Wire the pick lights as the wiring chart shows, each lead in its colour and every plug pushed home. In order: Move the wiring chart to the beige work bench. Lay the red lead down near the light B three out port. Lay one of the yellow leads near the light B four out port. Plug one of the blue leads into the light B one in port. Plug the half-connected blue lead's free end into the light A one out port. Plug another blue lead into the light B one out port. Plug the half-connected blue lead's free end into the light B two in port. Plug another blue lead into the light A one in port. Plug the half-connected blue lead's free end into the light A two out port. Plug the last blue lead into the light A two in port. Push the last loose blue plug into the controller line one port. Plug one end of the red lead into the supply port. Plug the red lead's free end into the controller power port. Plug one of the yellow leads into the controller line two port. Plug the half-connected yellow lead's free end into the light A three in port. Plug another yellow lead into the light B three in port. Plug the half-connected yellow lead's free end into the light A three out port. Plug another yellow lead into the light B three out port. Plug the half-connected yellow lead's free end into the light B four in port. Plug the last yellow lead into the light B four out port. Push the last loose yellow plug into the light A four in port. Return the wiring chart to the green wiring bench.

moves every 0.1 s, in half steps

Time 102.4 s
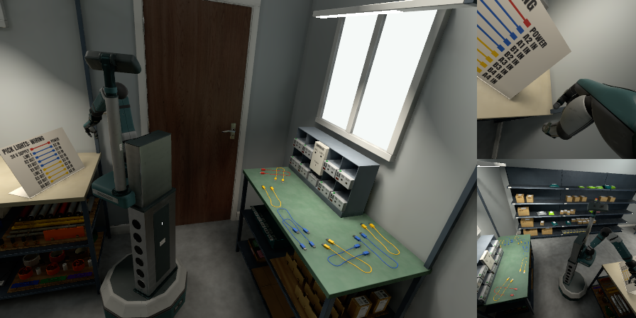C525 R273673665511597523408500540021t515522624i515572625m506544574e351578592

B465500500
B459500500
B453500500
B448500500
B442500500
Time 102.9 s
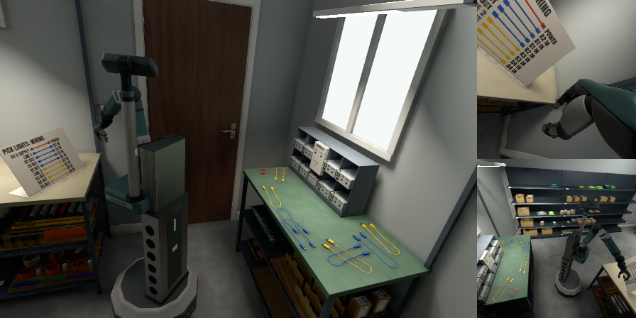C525 R296673654511597523408500540021t515522624i515572625m506544574e372578582

B438500500
B434500500
B432500500
B430500500
B429500499
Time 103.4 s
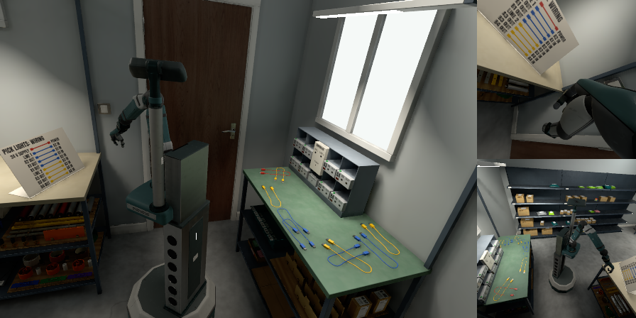C525 R329673638511597524408500540021t515522624i515572625m506544574e405578567

B429500499
B430500500
B431500500
B433500500
B436500500
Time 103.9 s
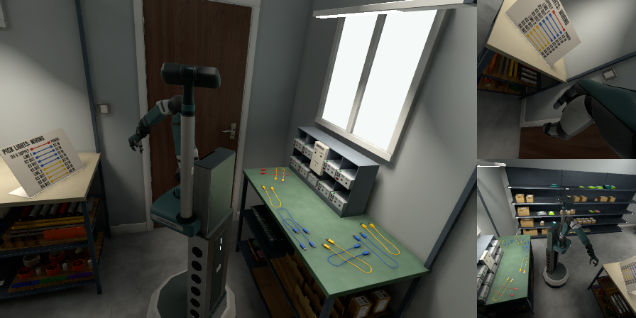C525 R364673622511597524409500540021t515522624i515572625m506544574e439578550

B440500500
B444500500
B449500500
B456500500
B462500500
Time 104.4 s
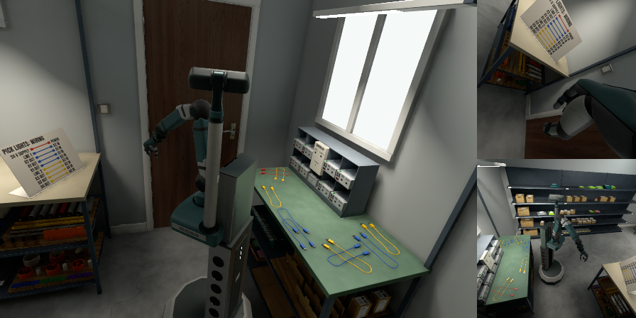C525 R389673610511597524409500540021t515522624i515572625m506544574e466578537

B469500500
B476500500
B483500500
B490500500
B497500498
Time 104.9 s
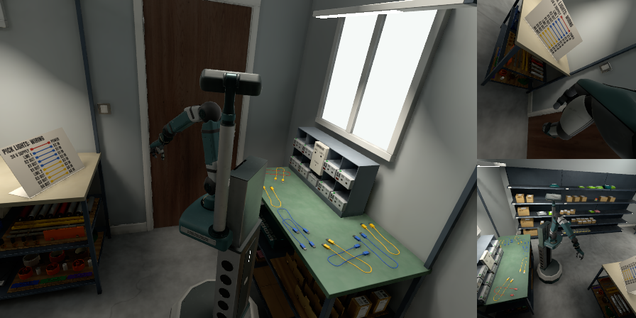C525 R398673605511597524409500540021t515522624i515572625m506544574e476578532

B500500491
B501500480
B500500468
R500500502 B500500458
R500500502 B500500449
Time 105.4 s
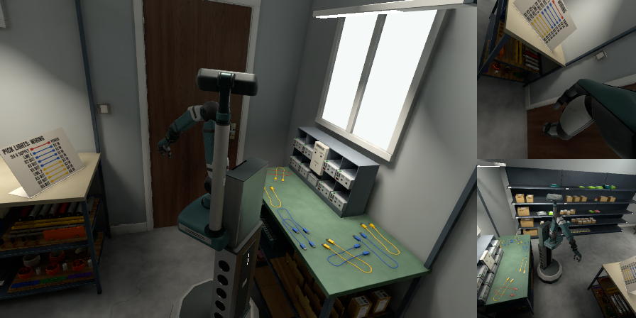C525 R408673617513597522414500550021t515522624i515572625m506544574e478578535

B500500441
B500500434
R502500502 B500500429
B500500425
B500500423
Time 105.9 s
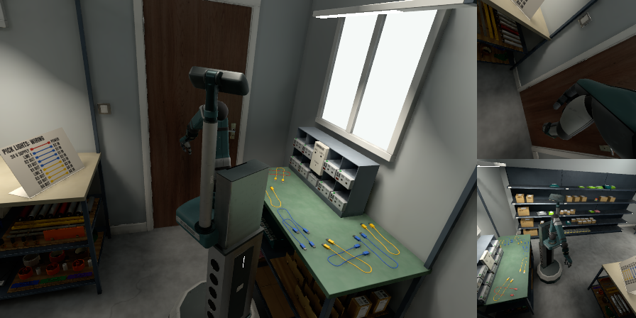C525 R439673638519597518430500571021t515522624i515572625m506544574e484578540

B500500422
B500500422
B500500425
B500500430
B500500436
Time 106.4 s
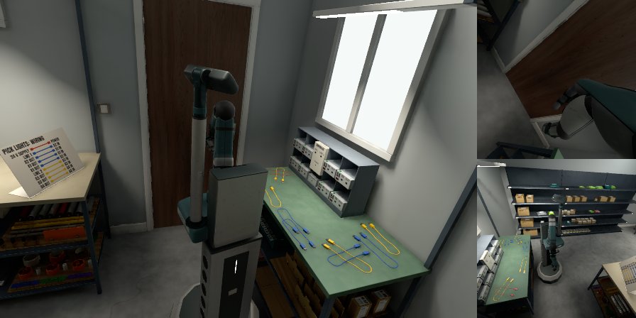C525 R476673651523597512452500588021t515522624i515572625m506544574e492578545

B500500443
B500500452
R499498499 B500500461
B500500471
B500500482
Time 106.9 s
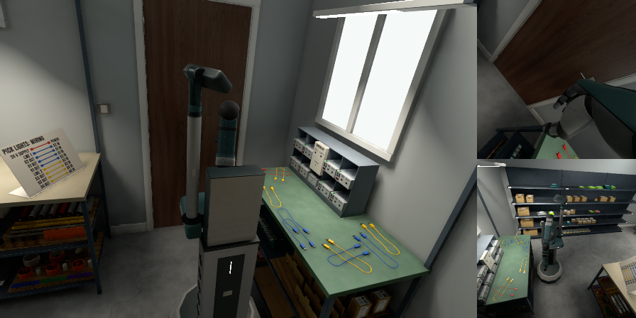C525 R497673653524597508466500594021t515522624i515572625m506544574e498578546

R500500500
hold
R500500500
hold
hold
R527510517500506500500
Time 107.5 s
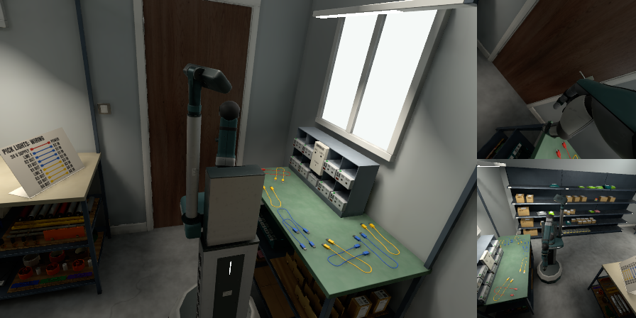C525 R497673653525597508467500594021t515522624i515572625m506544574e498578546

R558522535500512500500
R576530544500516500500
R586532548500518500500
R596536549500518500500
R602538552501518499500
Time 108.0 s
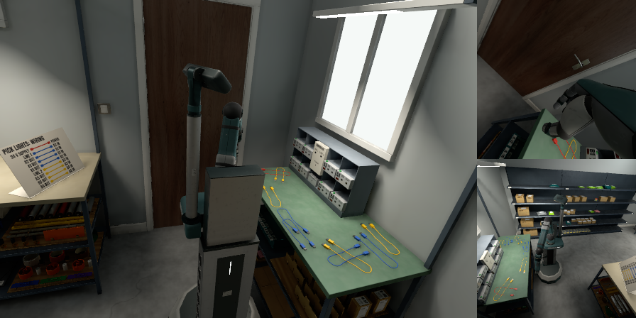C525 R517681665525597504481501598021t515522624i515572625m506544574e503583560

R605538555501518499500
R606536553501518499500
R605538552501516499500
R602538552501514499500
R601538551501514499500
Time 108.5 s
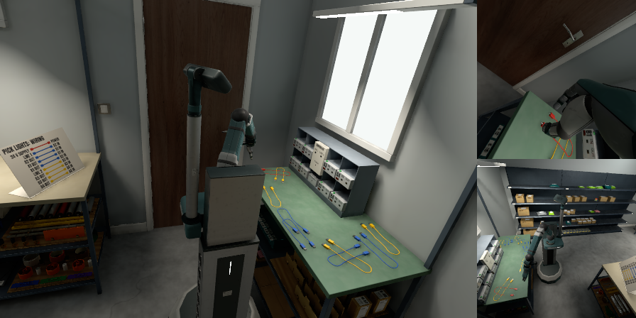C525 R542690678526597500495501600021t515522624i515572625m506544574e513594578

R598538548501514499500
R589544545501512499500
R578552537501510499500
R560558526
R543560518501504499500
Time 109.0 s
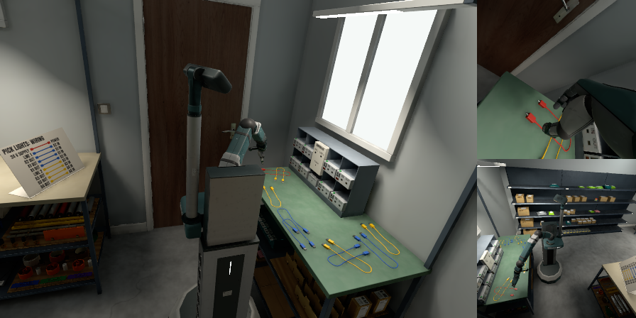C525 R565702690525597497506501600021t515522624i515572625m506544574e524610591

R526556510503504500500
R516546504
R508530500
R504516498
hold
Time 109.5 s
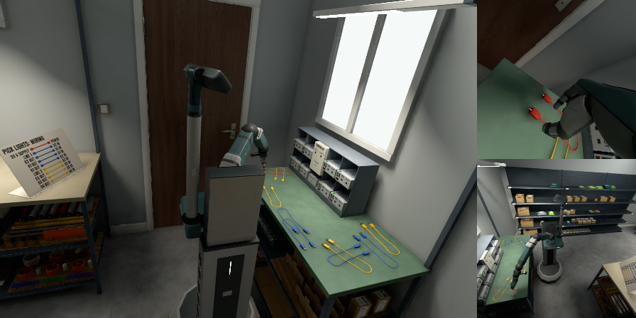C525 R571714692526597497509501600021t515522624i515572625m506544574e528617595

hold
R500498500500500500500
hold
R499502501
R496514502
R494528503
R493540504501498499500
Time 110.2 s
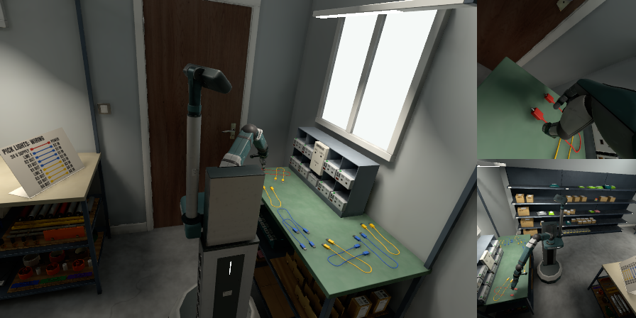C525 R570718692526597497509500600021t515522624i515572625m506544574e528619596

R493546504
R493540504
R494530503
R496522502
R497516500
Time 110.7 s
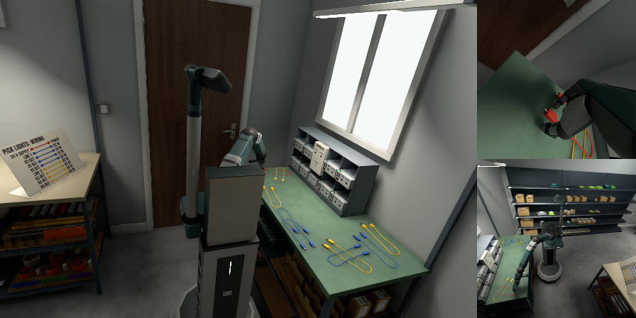C525 R569727693526597498507500600021t515522624i515572625m506544574e528624599

R499508501
R500506500500500500500
hold
Rt500506500i500496500
hold
Ri500496500
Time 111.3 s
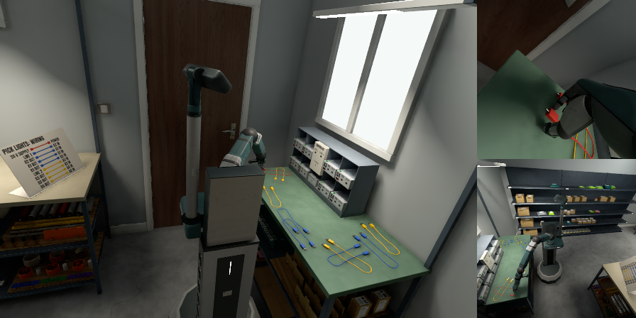C525 R569728693526597498507500600019t515523625i515569625m506543574e528625599

Rt501506500i500496500
Rt501506499i500496500
Rt501507499i500496500
Rt501507499i500496500
Rt501505500i500496500
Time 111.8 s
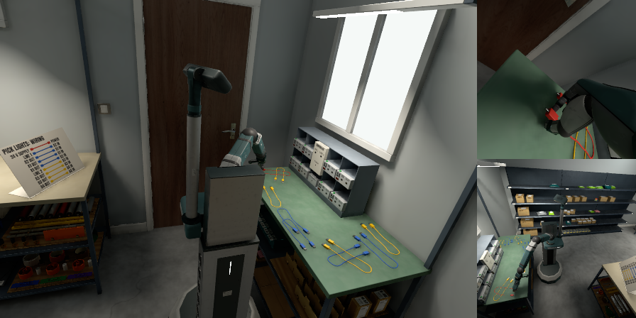C525 R569728693526597498507500600011t514528624i515565625m506543574e528625599

Rt500504500i500496500
Rt500503500i500495500
Rt501505500i501494500
Ri501493500
R500506497t500501500i500496499
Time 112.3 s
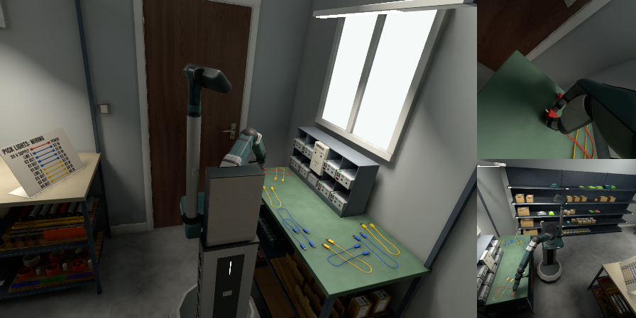C525 R569728693526597499507499600005t515533625i515561626m506543574e528625599

R500504497t501509497i502489496m500500499
R500494497t502517494i504480492m500500497
R503476497t503523491i505476490
R513446501500502500500t502520493i503480492m500500497
R521422501500504500500t501512496i502488496m500500497
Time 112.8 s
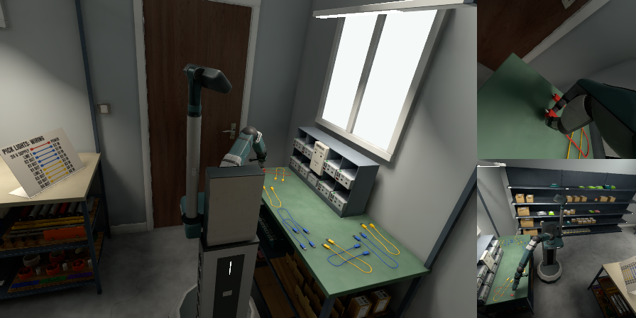C525 R570722693526597499508499600002t515534624i516559626m506544571e528622597

R528402502501506501500t501509497i502490497m500500497
R533390500503510503500m500500497
R534382499506516508500t501510497m500500497
R534378499510524512500m500500497
R532378498518532516500
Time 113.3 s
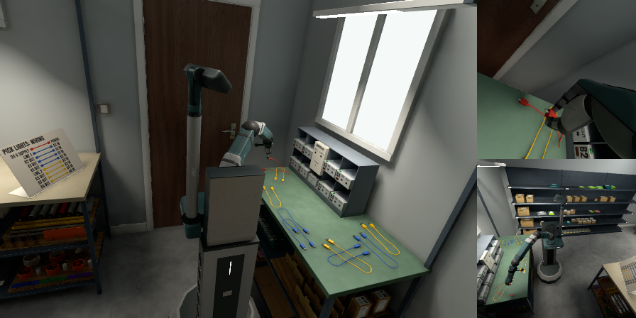C525 R577695693522598500518496598003t515533624i516559626m506544567e528611590

R531378496522538521500m500500497
R532374495525542526500
R531374493526544527500
R527374495529540525500m500501499
R521374495529534522500
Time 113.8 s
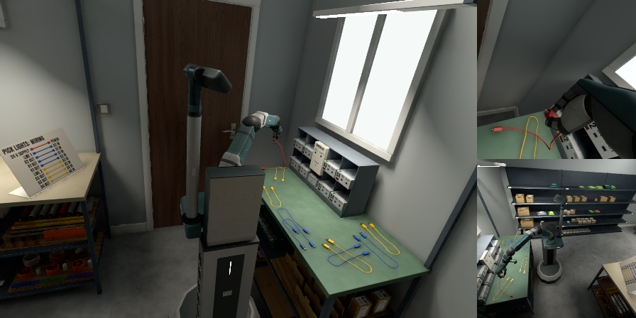C525 R585657693501598521558482579004t515533624i516559626m507544563e527601581

R514374497526526516500
R508374497524518509500
R506376497523514505500
R503378497523512505500
R501380499521510504500
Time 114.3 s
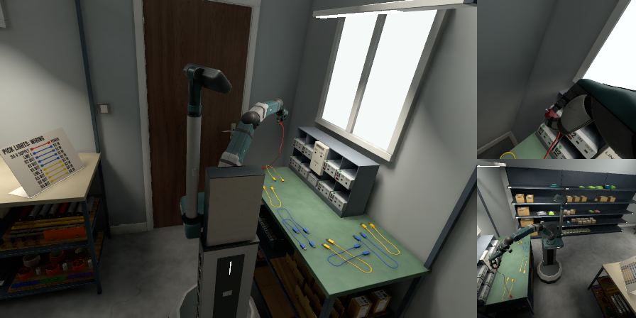C525 R587623693497590543574473562004t515533624i516559626m507545563e525595575

R499388499520508502500
R500404497518506501500
R500424497514504500500
R500452497508502500500
R499478499504502501500
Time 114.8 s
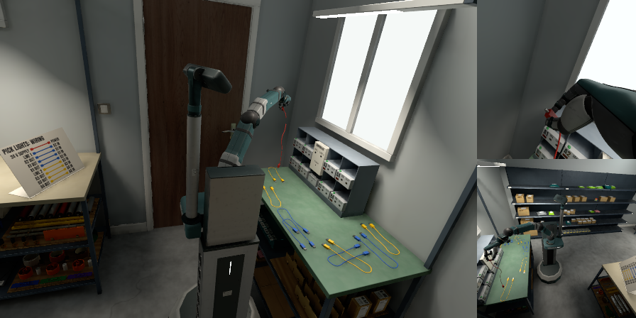C525 R587599693499583556577465554004t515533624i516559626m507545563e525594573

R500492500
hold
R500500500
hold
hold
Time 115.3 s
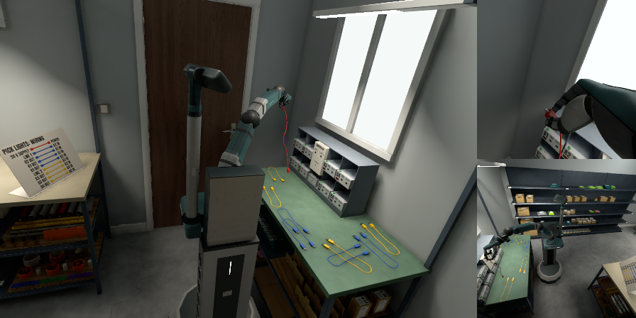C525 R587598693499583556577465553004t515533624i516559626m507545563e525594573

hold
hold
hold
hold
hold
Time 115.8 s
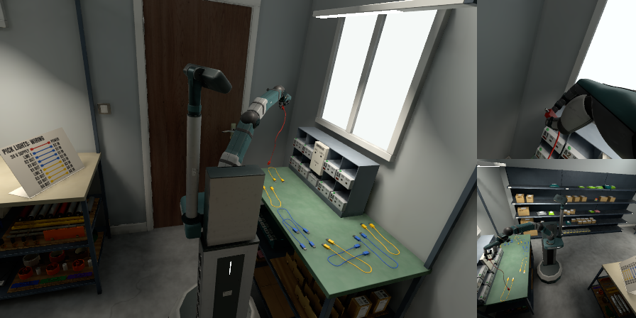C525 R587598693499583556577465553004t515533624i516559626m507545563e525594573

hold
hold
hold
Rt502510497
hold
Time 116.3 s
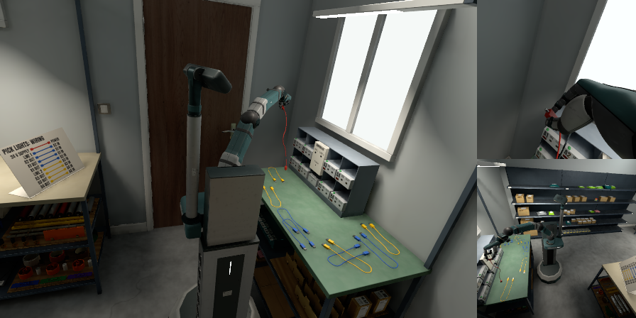C525 R587598693499583556577465553004t515533624i516559626m507545563e525594573

hold
hold
hold
hold
hold
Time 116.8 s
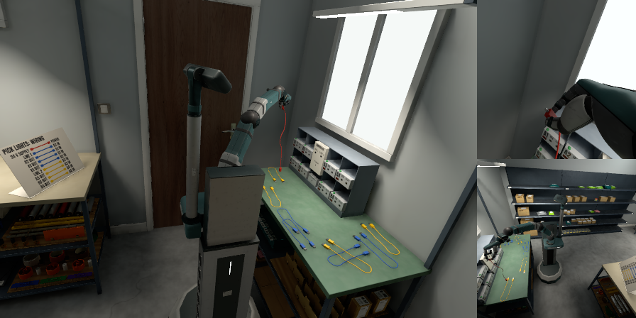C525 R587598693499583556577465553004t516533624i516559626m507545563e525594573

hold
hold
hold
hold
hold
